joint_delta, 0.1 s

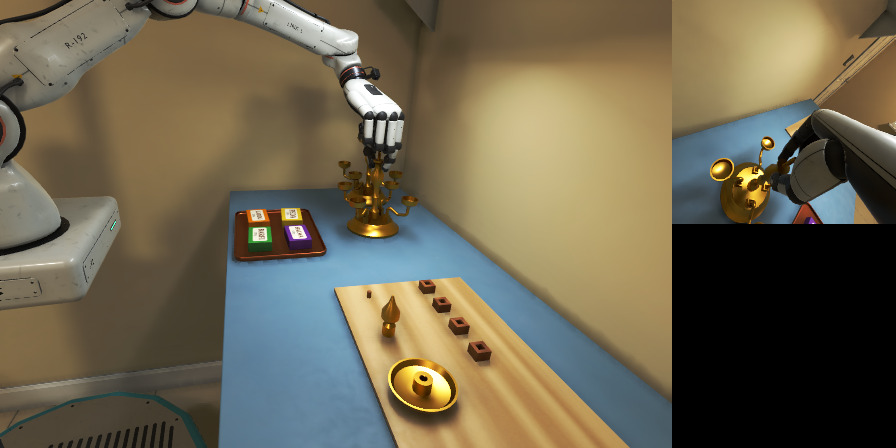R joints -24 48 58 -70 95 72, 771 151 177, 1 -6 -100, 38 -92 6, 8, tips 22 45 177, 23 86 178, 9 63 101, -14 57 92, -31 56 83. Torso joints 505. Base. Camera 393 -678 392, 29 87 -39, 95 -30 5

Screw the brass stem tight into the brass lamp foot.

R501503496500503496493t499505500i500495500m500499506r500500501l501500502 B500500500
